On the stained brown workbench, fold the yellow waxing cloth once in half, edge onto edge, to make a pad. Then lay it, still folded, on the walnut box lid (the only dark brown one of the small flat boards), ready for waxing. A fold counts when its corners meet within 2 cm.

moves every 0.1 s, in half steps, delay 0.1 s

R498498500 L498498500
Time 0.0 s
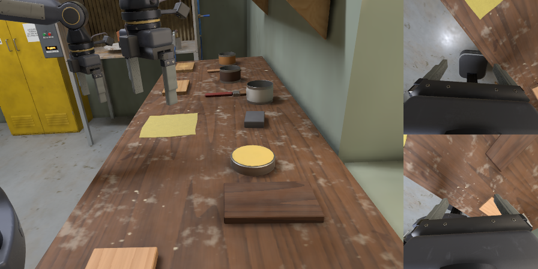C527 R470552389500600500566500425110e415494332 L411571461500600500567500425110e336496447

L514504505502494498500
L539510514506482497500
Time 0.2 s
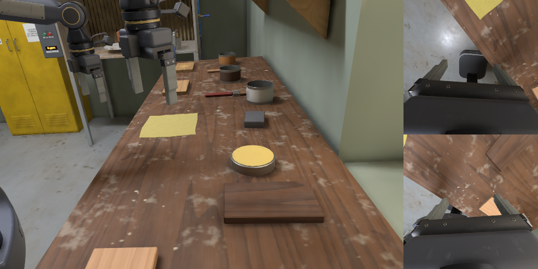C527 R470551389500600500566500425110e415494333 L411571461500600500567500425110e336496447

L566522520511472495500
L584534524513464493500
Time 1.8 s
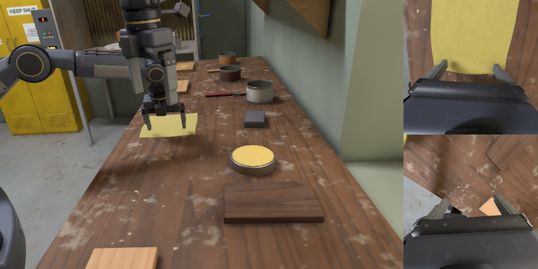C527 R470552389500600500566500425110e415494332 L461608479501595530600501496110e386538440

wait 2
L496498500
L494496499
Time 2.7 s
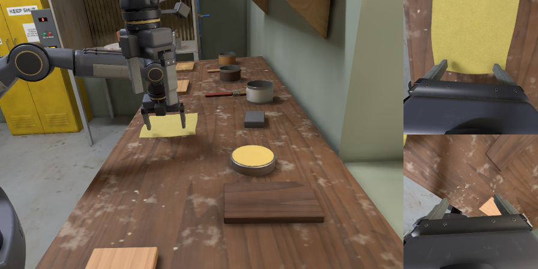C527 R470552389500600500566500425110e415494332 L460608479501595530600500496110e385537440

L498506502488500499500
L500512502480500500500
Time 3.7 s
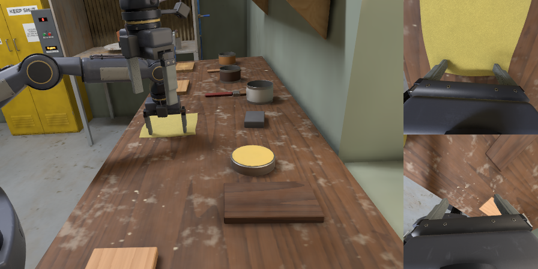C527 R470551389500600500566500425110e415494332 L461613479501599515600500496110e386545446

L493504449
L492504437
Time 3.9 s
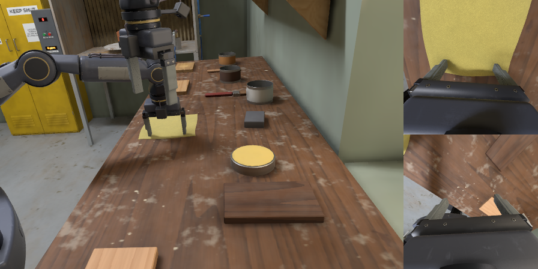C527 R470551389500600500566500425110e415494332 L461613475501599515600500496110e386542444

L491504427
L489504421
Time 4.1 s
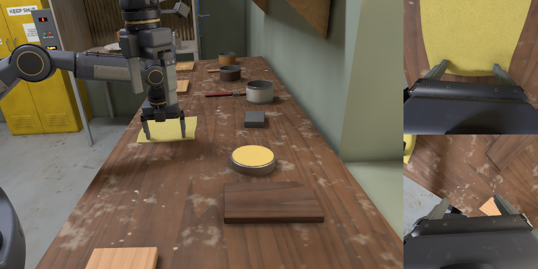C527 R470552389500600500566500425110e415494332 L460613468501599515600500496110e385538442

L491504421
L491504429
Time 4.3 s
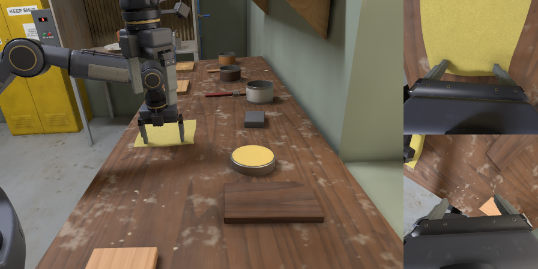C527 R470552389500600500566500425110e415494332 L459613462501599515600500496110e385534438

L492504437
L493504447
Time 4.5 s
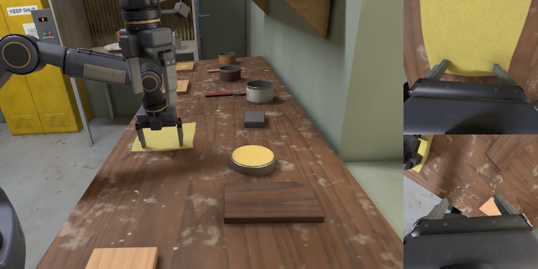C527 R470552389500600500566500425110e415494332 L459613453501599515600500496110e384531434

L494504459
L495504469
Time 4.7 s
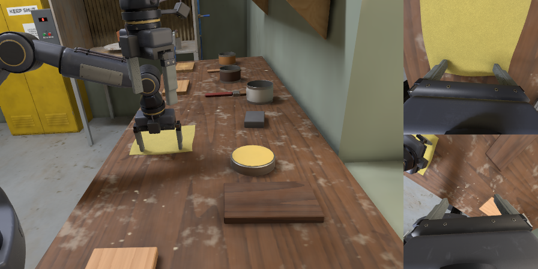C527 R470552389500600500566500425110e415494333 L458613449501599515600500496110e384530432

L496504482
hold
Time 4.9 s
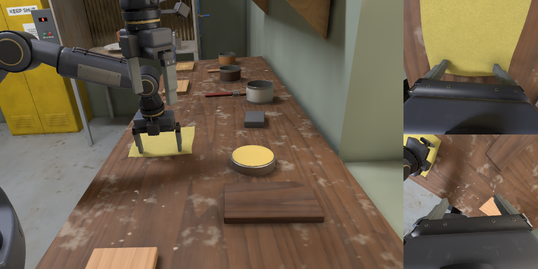C527 R470552389500600500566500425110e415494333 L458613446501599515600500496110e384529430

hold
R498500504 L496500500
R502506526500508500500 L494488499498502500500
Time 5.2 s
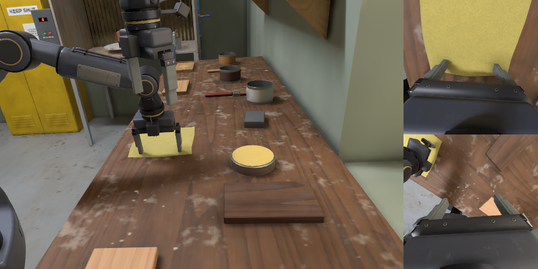C527 R470552389500600500566500425110e415494333 L458613446501599515600500496110e384529430

R505516555500516500489 L494472501498506500490
R505526575500520500500 L491460507498522500489
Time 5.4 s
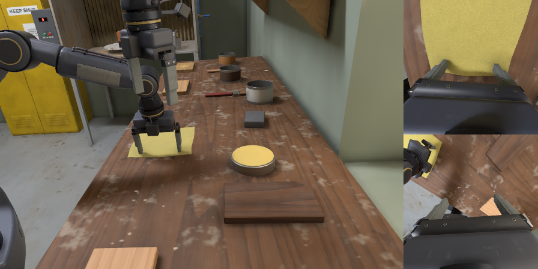C527 R470552391500600500565500424110e417495334 L458613445501599515600500495110e384528430

R506536585500522498475 L485458511498540502475
R510544591500524498500 L478462516498552504500
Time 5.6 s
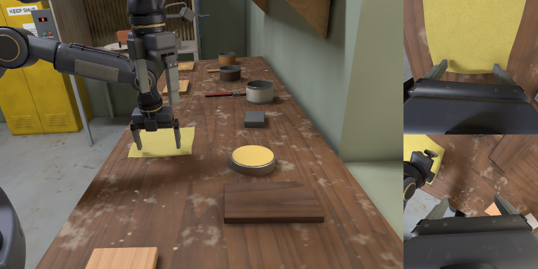C527 R471554397499600500561500421110e420496339 L457610446501599514600500492110e382526431

R509550593500524500472 L476470518495554506461
R509558595500524500500 L474476522495554506500
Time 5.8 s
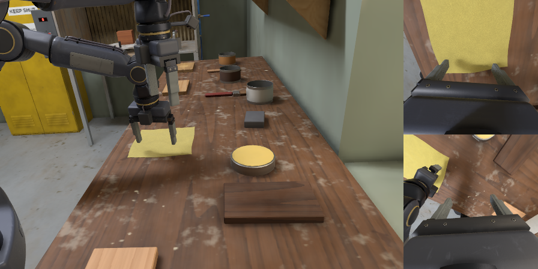C527 R472560408500600500552500414085e424499347 L455605447503599513596501470096e379522433

R511564597502526498485 L470480523496554504475
R511566593502526498500 L468486525496552504500
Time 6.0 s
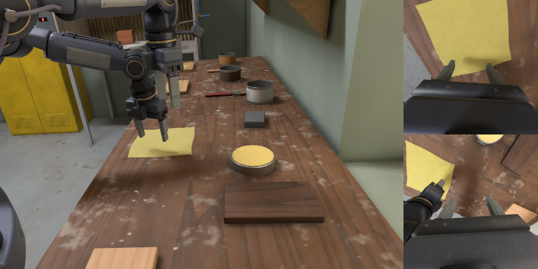C527 R474566418499600499544500410071e428503355 L453602450503599510588502452071e376520437

R510570591502524498486 L465490527498554504486
R508572587500524500500 L465498527498554504500
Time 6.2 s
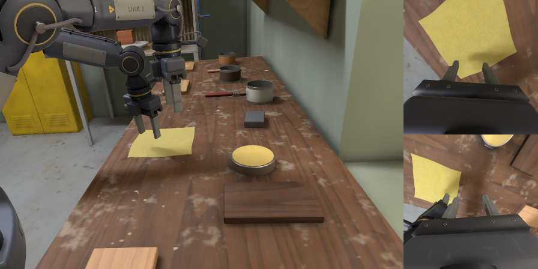C527 R475573428500600500535500406057e431508364 L450601452504600508577502436057e373518441

R510574583500524500486 L465502527496554504486
R509574579500524498500 L468508525495554506500
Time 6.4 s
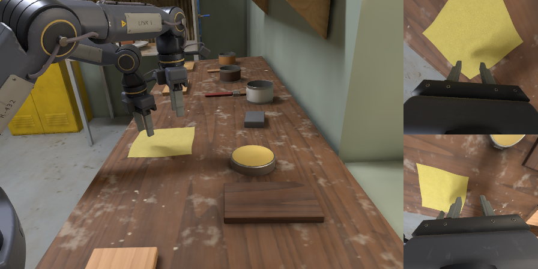C527 R476580438499600500527500404043e433514373 L447601455504600507563503422043e370516444

R507576573502524498496 L470510523495554506496
R506572563502524498500 L472516520496552504500
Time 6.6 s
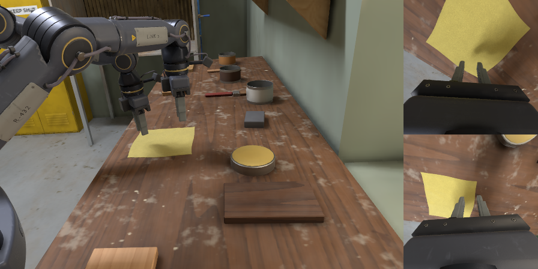C527 R478588446500600499518499402029e434522381 L443601458503600504547502412029e368516448

R507566553502524498500 L476518518498550504500
R504556541500520500500 L481520512498546504500
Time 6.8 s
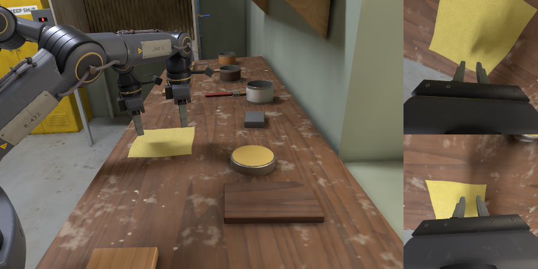C527 R479596453500600500510500400026e435529388 L441603460502600502529501404026e366516452

R503544530500516500500 L485520509498538502500
R502534520502510498500 L489518505498526502500
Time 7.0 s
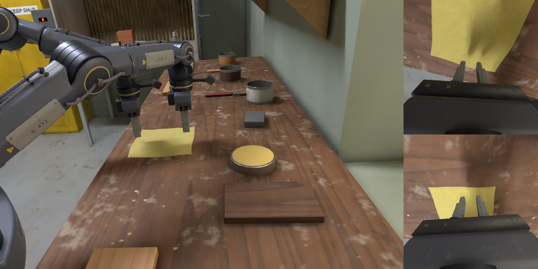C527 R479603458500600499502499400026e435537394 L439605462501600501512501401026e365518454

R499528514 L492514501498518502500
R499514506
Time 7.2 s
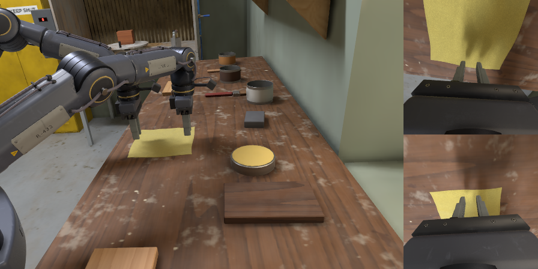C527 R480607461500600500497500400026e435541396 L438608463501600500501500400026e365518456

R498504502500500500500 L496502500500504500500
R498498498 L498500500
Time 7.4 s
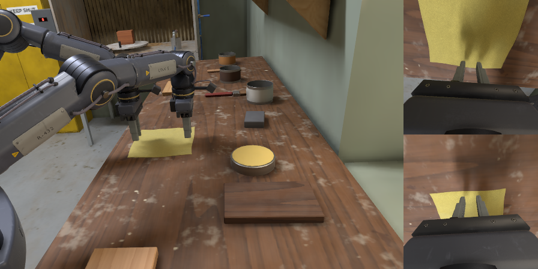C527 R480609462500600500497500400026e435543397 L437609463500600499498499400026e365519456

hold
hold
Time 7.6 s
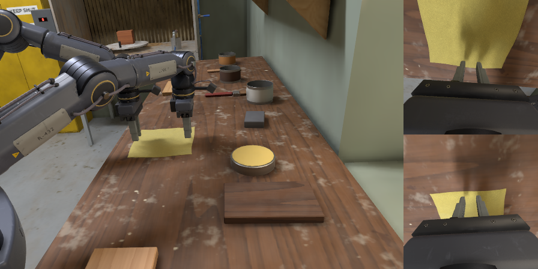C527 R480609462500600500497500400026e435543397 L437609463500600499496499400026e365519457

hold
R496496496 L500498498
hold
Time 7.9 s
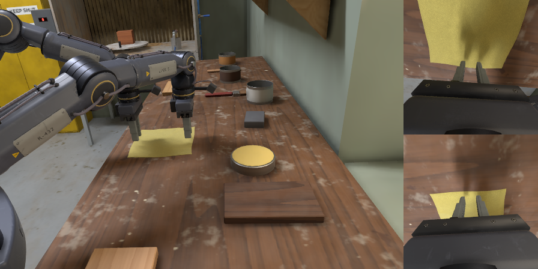C527 R480609462500600500497500400026e435543397 L437609463500600499497499400026e365519457

hold
L498500498
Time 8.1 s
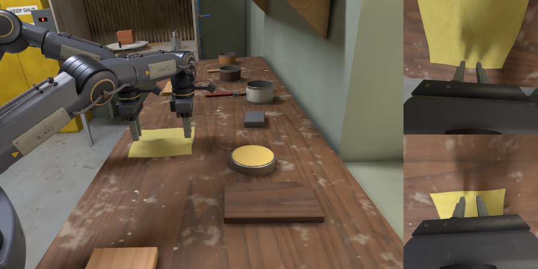C527 R480608461500600500497500400026e435543397 L437609463500600499497499400026e365519456

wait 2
R498508502500502500500 L496508504
R497526512500504500500 L493524515502502500500
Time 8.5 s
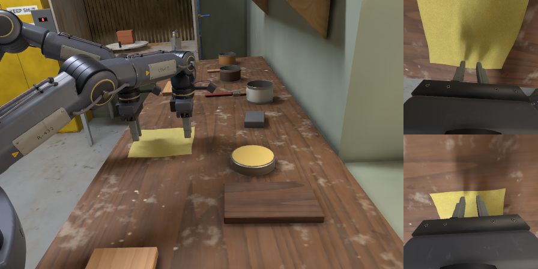C527 R480609461500600500497500400026e435543397 L437609463500600499497499400026e365519456

R497532514 L490530519
R497522508 L495520510
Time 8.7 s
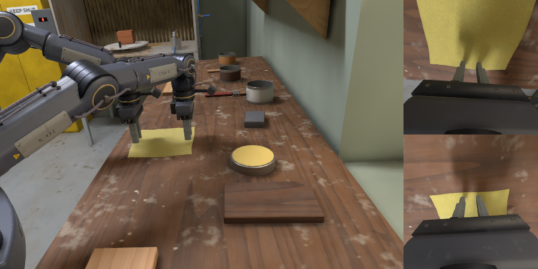C527 R480612463500600500495500400026e435546398 L437612465500600500496500400026e365520457

R498508500 L496508502
R498506498 L498506498
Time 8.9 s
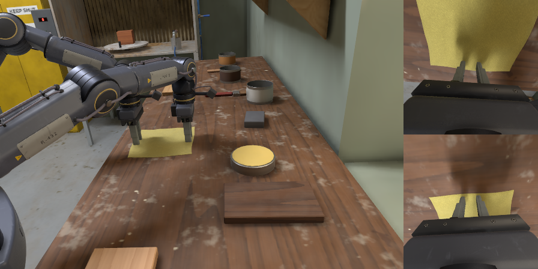C527 R480613464500600500495500400026e434548400 L436614466500600500496500400026e366521458

R498506498500500500492 L498506500500500500492
hold
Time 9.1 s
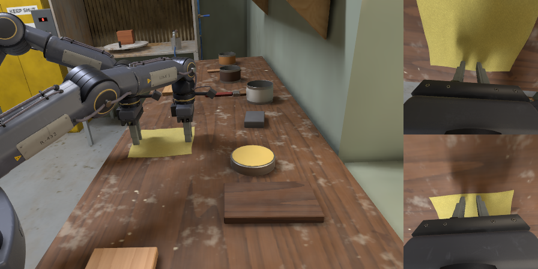C527 R480614464500600500495500400026e434549400 L436614466500600500496500400026e366521458

hold
hold
